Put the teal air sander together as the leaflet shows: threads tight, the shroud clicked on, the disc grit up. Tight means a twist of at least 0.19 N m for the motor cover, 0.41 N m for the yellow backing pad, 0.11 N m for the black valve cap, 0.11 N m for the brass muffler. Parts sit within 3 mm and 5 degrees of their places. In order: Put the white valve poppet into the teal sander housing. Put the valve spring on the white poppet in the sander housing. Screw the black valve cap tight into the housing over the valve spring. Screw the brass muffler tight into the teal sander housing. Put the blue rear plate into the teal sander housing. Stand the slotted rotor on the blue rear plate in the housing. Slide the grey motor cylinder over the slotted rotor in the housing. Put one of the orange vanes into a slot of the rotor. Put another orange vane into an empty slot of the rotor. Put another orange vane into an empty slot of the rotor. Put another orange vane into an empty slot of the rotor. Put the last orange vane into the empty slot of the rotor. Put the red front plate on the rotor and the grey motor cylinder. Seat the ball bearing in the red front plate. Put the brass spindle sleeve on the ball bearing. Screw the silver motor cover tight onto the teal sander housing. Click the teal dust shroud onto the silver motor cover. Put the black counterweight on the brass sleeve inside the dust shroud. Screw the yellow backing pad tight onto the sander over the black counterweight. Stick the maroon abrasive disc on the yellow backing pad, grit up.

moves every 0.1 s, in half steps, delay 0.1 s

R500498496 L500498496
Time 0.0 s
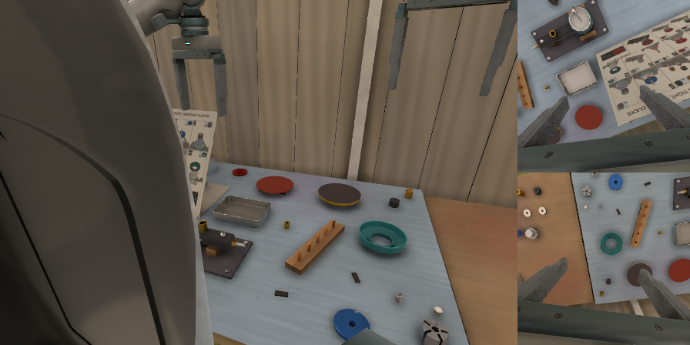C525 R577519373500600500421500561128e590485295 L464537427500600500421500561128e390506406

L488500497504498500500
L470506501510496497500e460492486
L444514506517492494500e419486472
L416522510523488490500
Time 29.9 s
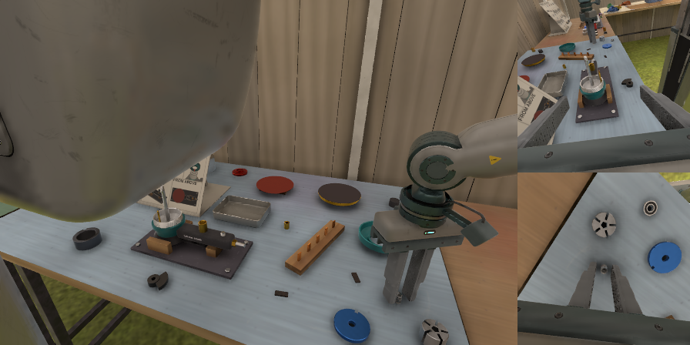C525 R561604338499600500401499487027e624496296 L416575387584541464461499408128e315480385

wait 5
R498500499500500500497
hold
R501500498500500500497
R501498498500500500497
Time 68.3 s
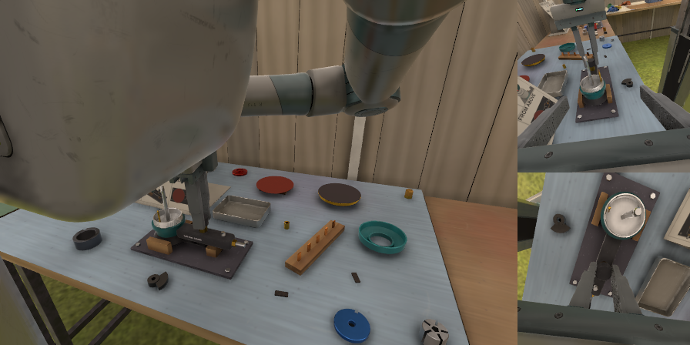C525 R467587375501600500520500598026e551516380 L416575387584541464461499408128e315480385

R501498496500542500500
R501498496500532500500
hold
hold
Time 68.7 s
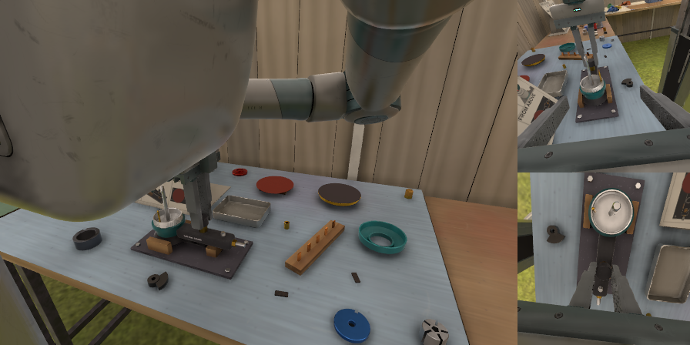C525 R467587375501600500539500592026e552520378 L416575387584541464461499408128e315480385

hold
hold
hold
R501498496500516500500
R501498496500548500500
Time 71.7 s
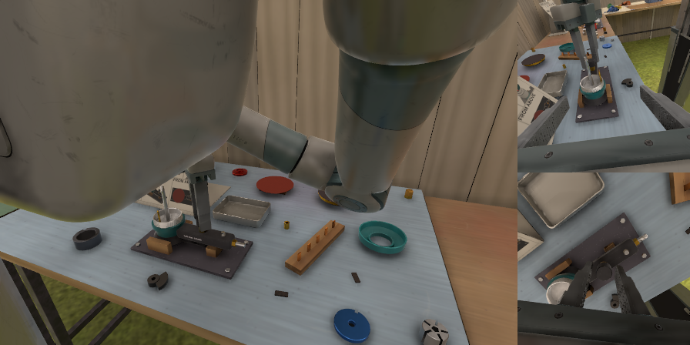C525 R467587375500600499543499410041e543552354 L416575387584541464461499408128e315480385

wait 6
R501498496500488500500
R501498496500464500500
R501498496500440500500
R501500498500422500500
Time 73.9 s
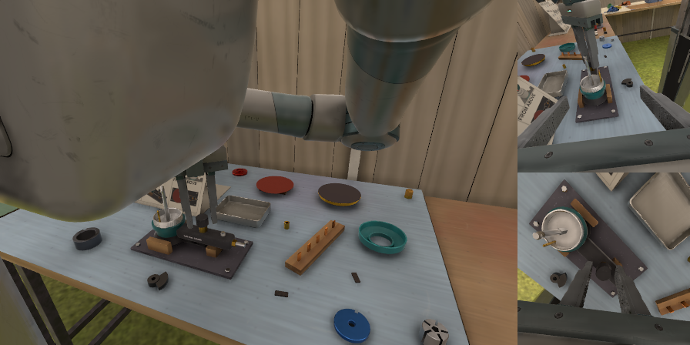C525 R467588375501600499595499532041e551530372 L416576387584541464461499408128e315480385

R501498496500412500500
R501498498500412500500
R501498498499412502500
R501498498499412502500
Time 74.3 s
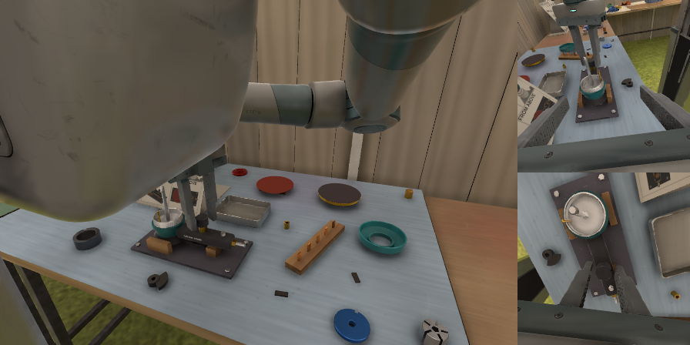C525 R468588375501600500570499572041e551524376 L416575387584541464461499408128e315480385

R501498496500412500500
R501498496498412499500
R501498496498412499500
R501498498498412499500
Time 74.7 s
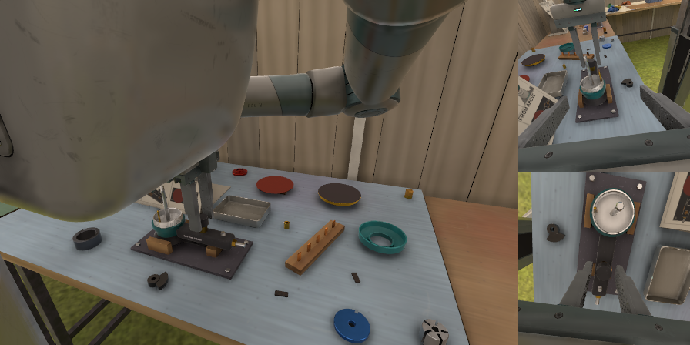C525 R467588375501600500530500595041e551517380 L416575387584541464461499408128e315480385

R501498498500412500500
R501498498500412500500
R503498499500412500500
R503498499499424502500
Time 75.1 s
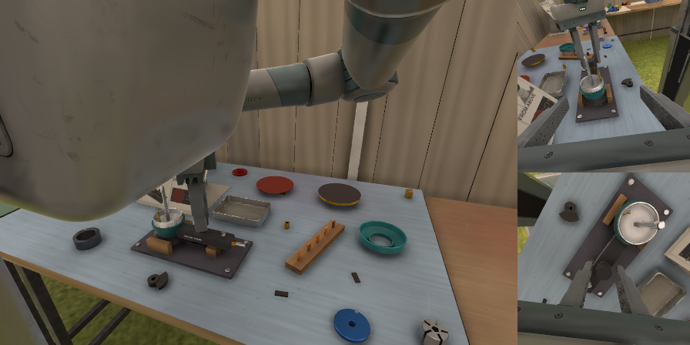C525 R467588375501600500484500599041e550510383 L416575387584541464461499408128e315480385

R503498497499448502500
R501498496
R501498496500490500500
hold
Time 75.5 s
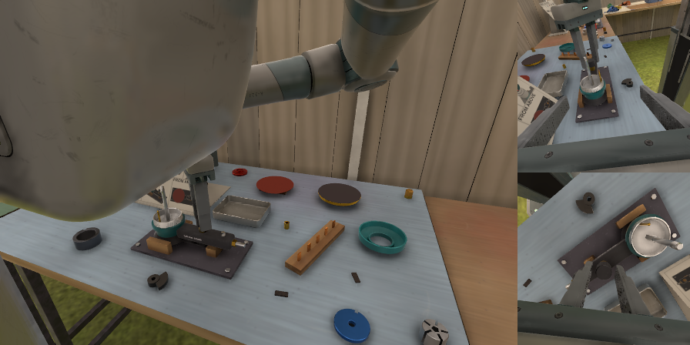C525 R468587375500600500457500590041e550505385 L416575387584541464461499408128e315480385

hold
hold
hold
R501500498500500500496
hold
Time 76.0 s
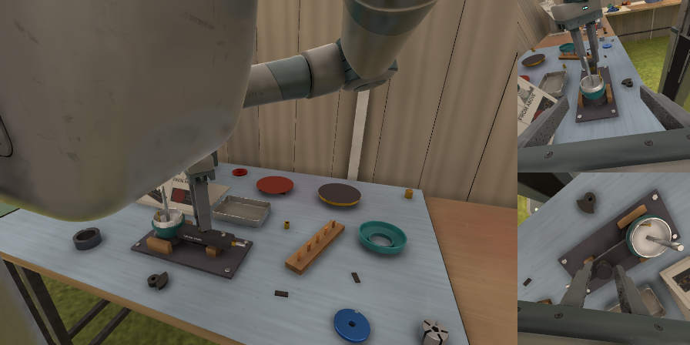C525 R468587375501600500457500590041e550505385 L416575387584541464461499408128e315480385

R499500497500500500496
hold
R501498496500500500496
hold
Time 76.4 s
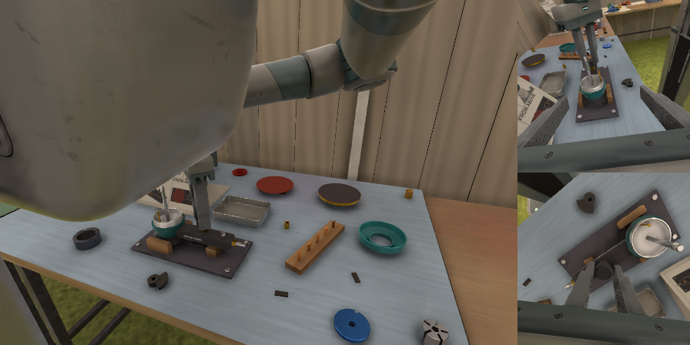C525 R467588375501600500457500590033e549505385 L416575387584541464461499408128e315480385

R501498496500500500496
R501498498
R501498498500500500496
hold
R501498498500500500496
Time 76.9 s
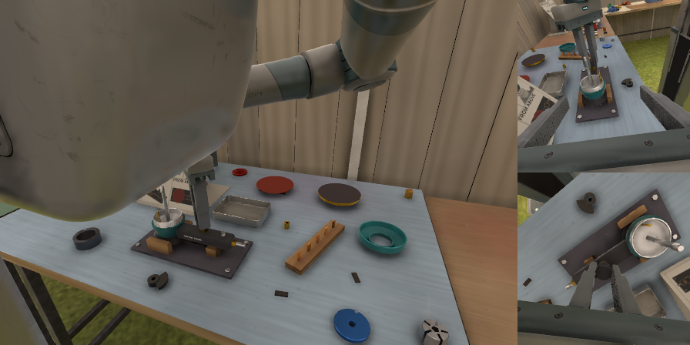C525 R467588375501600500457500590026e550505385 L416575387584541464461499408128e315480385

hold
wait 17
R501498498502516501500
R501498498502546501500
R501498496502578501500
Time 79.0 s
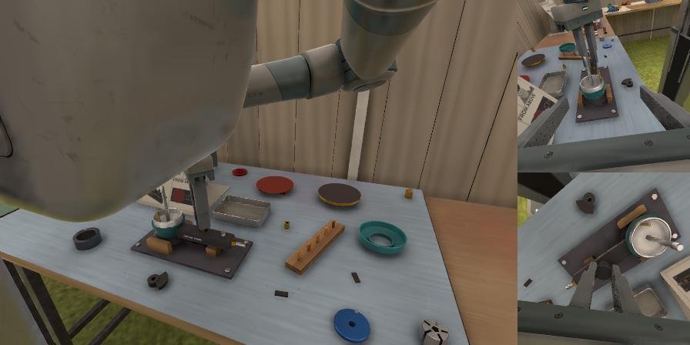C525 R467588375501600500460500592026e549506385 L416575387584541464461499408128e315480385

R501498496500600500500
R501498496502608501500
R501498498502612501500
R501498498502612501500
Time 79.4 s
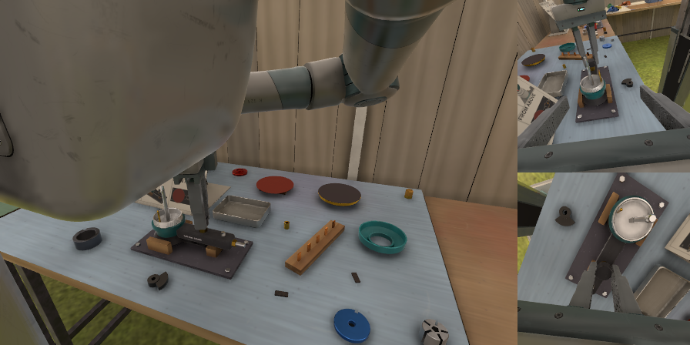C525 R467588375501600500508500600026e551512382 L416575387584541464461499408128e315480385

R501498498502614501500
R501498498502614501500
R501498498502614501500
R501498498500614500500
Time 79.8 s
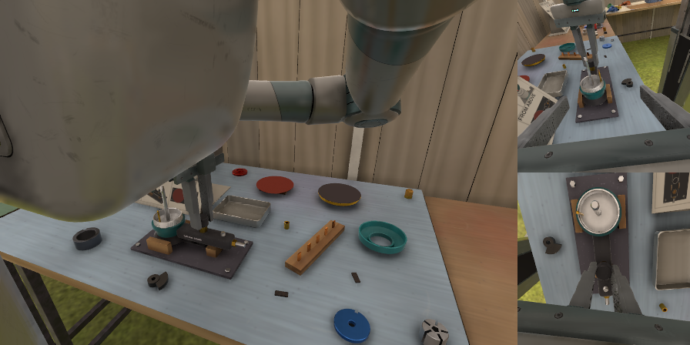C525 R468588375501600500563500578026e551521377 L416575387584541464461499408128e315480385

R501498498500614500500
R501498498500614500500
R501498498502614501500
R501498498502614501500
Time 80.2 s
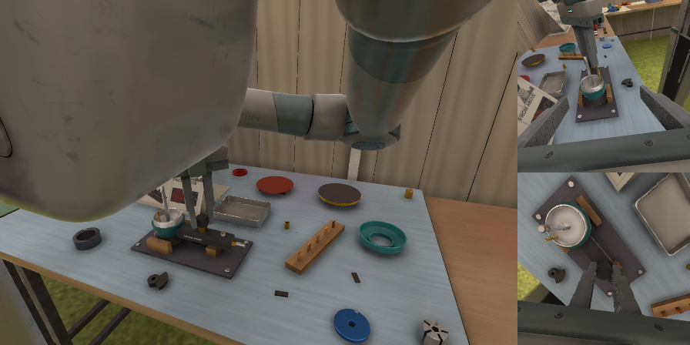C525 R467588375501600499596499529026e551530372 L416575387584541464461499408128e315480385

R501498498502614501500
R501498498500614500500
R501498498500612500500
R501498498500612500500
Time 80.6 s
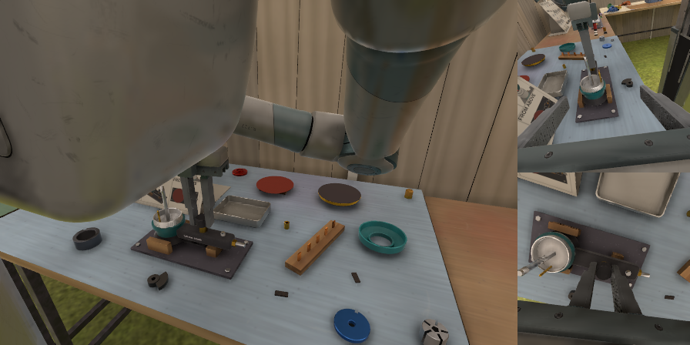C525 R467588375500600499595499469026e549539365 L416575387584541464461499408128e315480385

R501498498503614499500
R501500498503614499500
R501500498500598500500
R501500498500568500500
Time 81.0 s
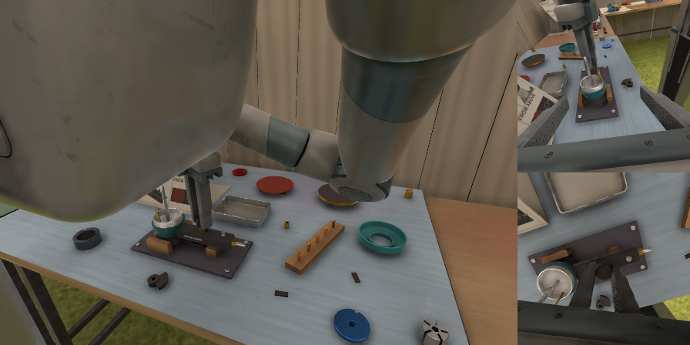C525 R467588375501600500562500421026e545548358 L416575387584541464461499408128e315480385

hold
hold
hold
hold
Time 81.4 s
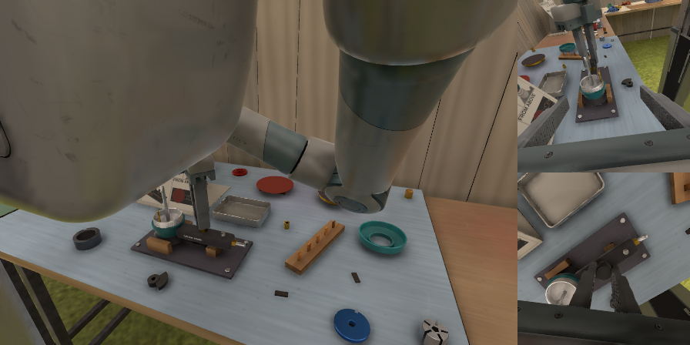C525 R467588375500600499543499410026e543552354 L416575387584541464461499408128e315480385

hold
R501498498500500500515
hold
hold
hold
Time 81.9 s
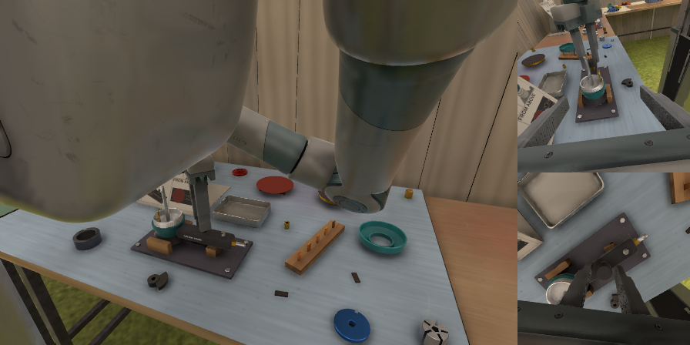C525 R467588375501600499542499409041e543552354 L416576387584541464461499408128e315481385

hold
hold
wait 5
R501498496500488500500
R501498496500464500500
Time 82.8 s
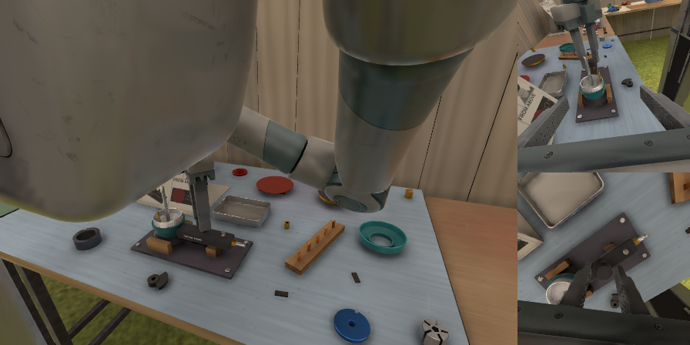C525 R467588375501600499543499410041e543552354 L416575387584541464461499408128e315480385

R501500496500440500500
R501500498500422500500
R503498499500416500500
R503498499499412502500
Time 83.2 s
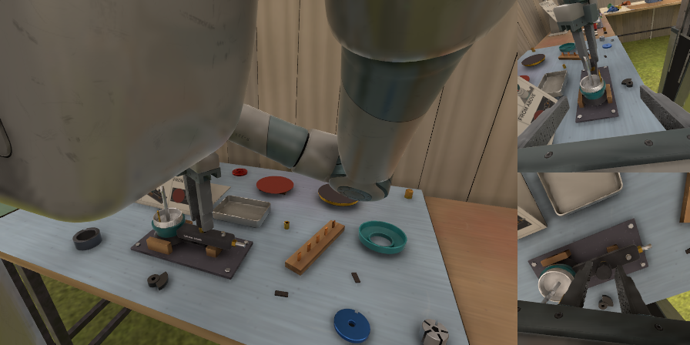C525 R467588375501600500567499426041e545548358 L416575387584541464461499408128e315480385

R503498497499412502500
R501498496499412502500
R501498496500412500500
R501498498500412500500
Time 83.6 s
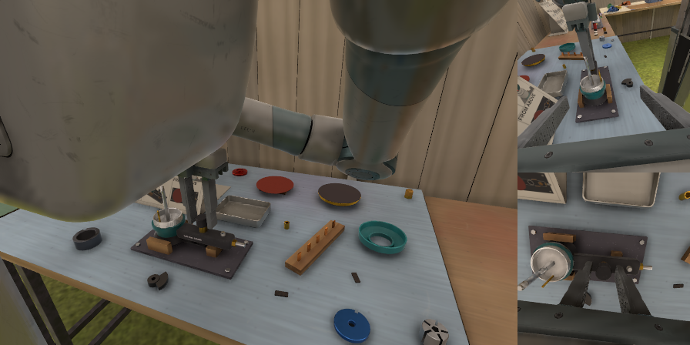C525 R467588375501600500593499464041e548541364 L416575387584541464461499408128e315480385

R501498498500412500500
R501498498498412499500
R501498498498412499500
R501498498497414501500
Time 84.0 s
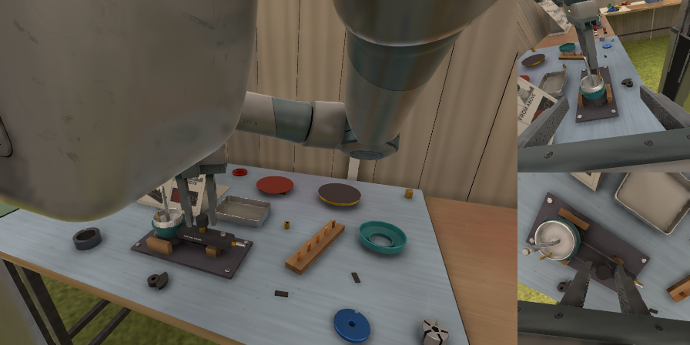C525 R467588375501600500599499510041e550534369 L416575387584541464461499408128e315480385

R501498496499414502500
R501498496499412502500
R501498496500412500500
R503498499500412500500
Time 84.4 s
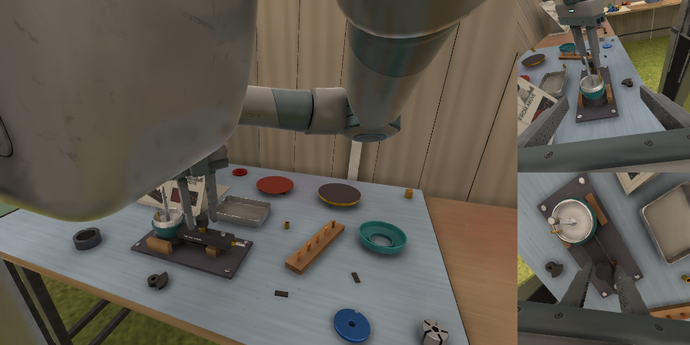C525 R468588375501600500585499553041e551527374 L416575387584541464461499408128e315480385

R501498498500412500500
R501498498498412499500
R501498498498412499500
R501498498497412501500
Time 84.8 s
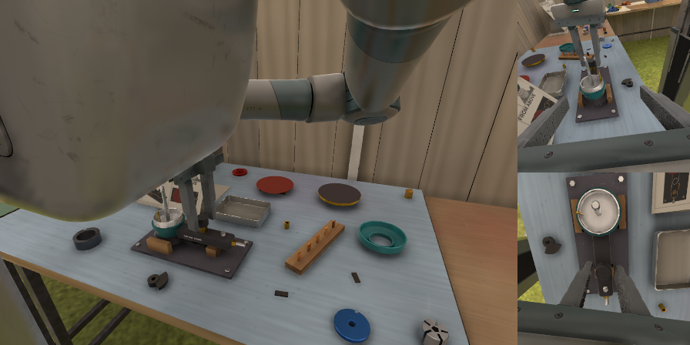C525 R467588375501600500552499586041e551520378 L416575387584541464461499408128e315480385

R501498496499412502500
R501498496499412502500
R501498496500412500500
R501498496500412500500
